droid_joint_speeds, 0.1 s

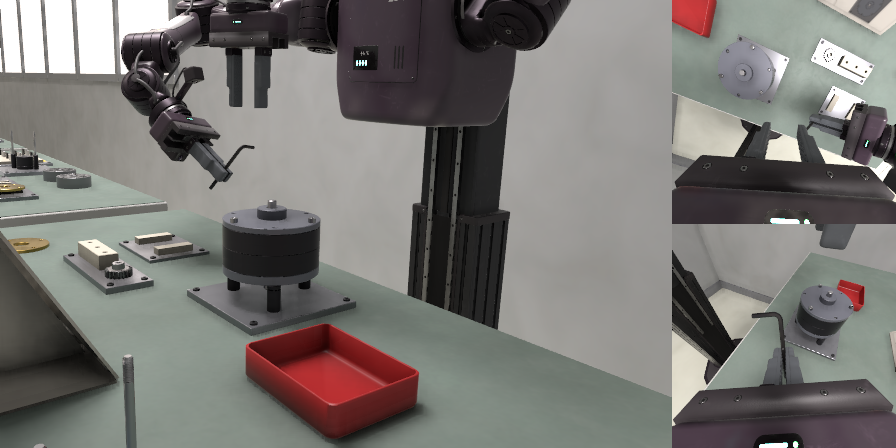R joints 97 68 -114 116 -44 41 26, 367 -123 154, -26 76 -59, 90 42 15, 5. L joints 134 7 -106 108 -66 38 30, 369 -40 274, 0 1 -100, 30 -95 -1, 37. Torso joints 771. Base. Camera 855 725 293, -64 -74 -22, -76 65 4

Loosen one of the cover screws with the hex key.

[-0.77, 0.25, 0.53, 0.01, 0.49, 0.21, 0.26, 1.00, 0.03, -0.07, 0.02, -0.06, 0.05, 0.04, -0.22, 0.66, -0.015, 0.000, 0.000, 0.00]
